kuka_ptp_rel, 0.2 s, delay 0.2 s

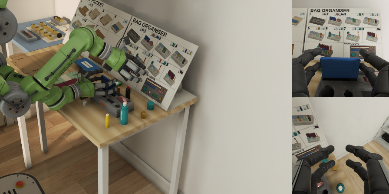R joints 0 -33 61 101 134 91 -99, 553 -274 227, 76 -31 -57, -38 -93 0, 23, tips 18 -20 146, 18 19 147, -18 20 146, -18 -20 146. L joints -57 -13 37 60 66 79 -17, 523 -68 103, 99 16 -2, 16 -99 -1, 78, tips 18 47 147, 18 -47 147, -18 -51 146, -18 51 146. Torso joints 634. Base. Camera -134 -1261 878, 50 69 -53, 83 -56 6

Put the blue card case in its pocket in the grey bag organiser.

R: GRIP(23.0)
L: PTP_REL {A1 0.05, A2 0.63, A3 -0.82, A4 -0.84, A5 -0.46, A6 -0.03, A7 1.14}
L: GRIP(78.6)
L: SET_middle({middle_x 0.0, middle_y 1.0, middle_z 0.0})
L: SET_ring({ring_x 0.0, ring_y -1.1, ring_z 0.0})
